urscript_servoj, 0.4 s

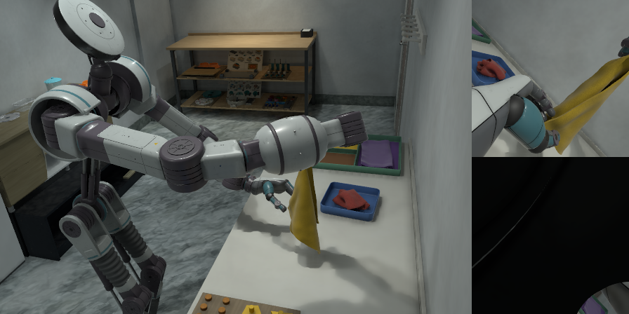R joints 101 25 -79 52 143 -99 -89, 769 -76 398, -22 34 -91, -50 77 40, 0, tips 17 49 153, 30 60 154, 5 63 154. L joints 45 34 -60 112 -24 -47 149, 710 -43 179, 54 -80 -26, -83 -56 0, 29, tips 21 -33 153, 30 -83 155, 6 -82 154. Torso joints 530. Base. Camera 842 -1306 1024, -21 87 -45, 98 20 -7
servoj([1.7710, 0.4449, -1.3805, 0.9041, 2.4920, -1.7288, -1.5515]) # right
rq_move(255) # right
set_thumb([0.017, 0.049, 0.153]) # right
set_index([0.030, 0.060, 0.154]) # right
set_middle([0.005, 0.063, 0.154]) # right
servoj([0.7894, 0.5858, -1.0392, 1.9478, -0.4152, -0.8194, 2.6047]) # left
rq_move(194) # left
set_thumb([0.021, -0.033, 0.153]) # left
set_index([0.030, -0.083, 0.155]) # left
set_middle([0.006, -0.082, 0.154]) # left
set_torso([0.530])
set_base([0.000, 0.000, 0.0000])

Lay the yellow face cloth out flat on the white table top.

set_thumb([0.026, 0.084, 0.139]) # right
set_index([0.028, 0.039, 0.145]) # right
set_middle([0.007, 0.051, 0.149]) # right
servoj([0.7906, 0.5791, -1.0392, 1.9420, -0.4156, -0.8202, 2.6020]) # left
rq_move(196) # left
set_thumb([0.021, -0.035, 0.153]) # left
set_index([0.030, -0.080, 0.155]) # left
set_middle([0.006, -0.081, 0.154]) # left
set_base([0.000, 0.000, -0.0002])
